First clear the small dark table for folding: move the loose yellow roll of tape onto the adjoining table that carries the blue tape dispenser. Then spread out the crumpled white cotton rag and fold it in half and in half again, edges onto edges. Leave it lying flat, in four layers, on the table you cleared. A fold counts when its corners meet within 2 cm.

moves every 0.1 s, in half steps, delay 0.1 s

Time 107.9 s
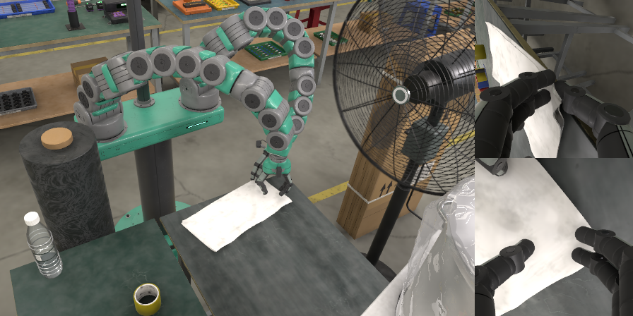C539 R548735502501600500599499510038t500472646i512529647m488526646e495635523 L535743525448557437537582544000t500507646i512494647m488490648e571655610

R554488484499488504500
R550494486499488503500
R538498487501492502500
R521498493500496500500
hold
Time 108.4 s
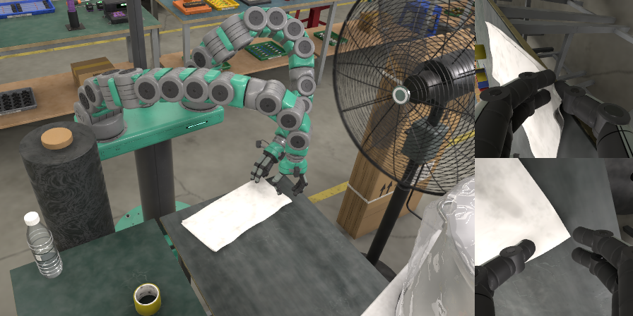C539 R560732499498600500598502519036t500473645i512527647m488526646e502646515 L535743525448557437537582544000t500507646i512494647m488490648e571655610

R500500500
hold
R499502498
R499512498
R500524500
R502530499
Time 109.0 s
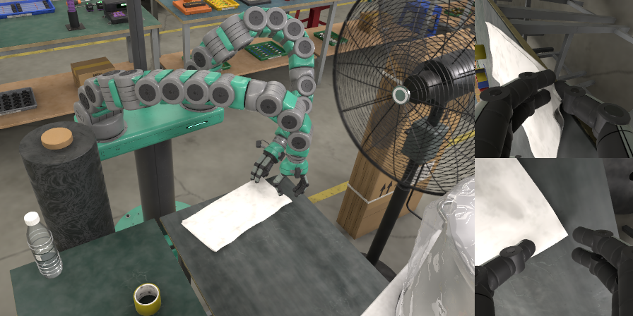C539 R560733499499600500598501519036t500473645i512526647m488526646e502647515 L535743525448557437537582544000t500507646i512494647m488490648e571655610

R502530499
R502528499
R502522499
R502512499
R500504500
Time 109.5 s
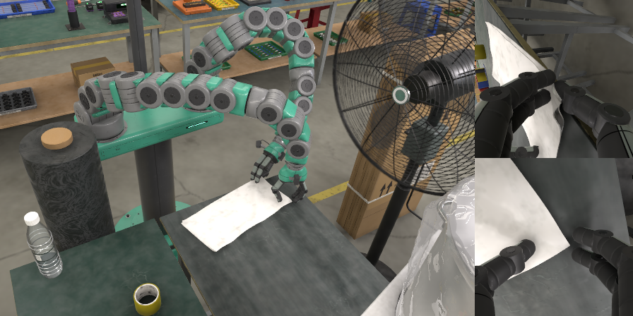C539 R560740499498600500598502519036t500473645i512526647m488526646e503652514 L535743525448557437537582544000t500507646i512494647m488490648e571655610

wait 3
R500504500
hold
hold
R500506500
Rt500501500
Rt500501501
hold
Ri500499501
hold
R500506500
R498506501t500506500i500495500m500495500
R496506499i500494499
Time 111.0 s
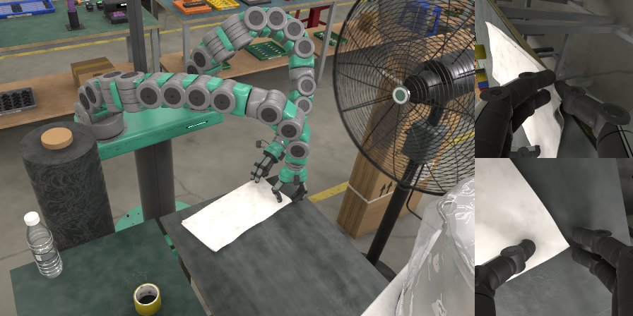C539 R560741498498600500598502519036t500473646i512526647m488526646e503652514 L535743525448557437537582544000t500507646i512494647m488490648e571655610

R494506500t500506499i500494499
R496504499t500501499i500494499m500495500
R496504499i500495500m500496500
R494504500m500496500
R491504499i500496500m500495500
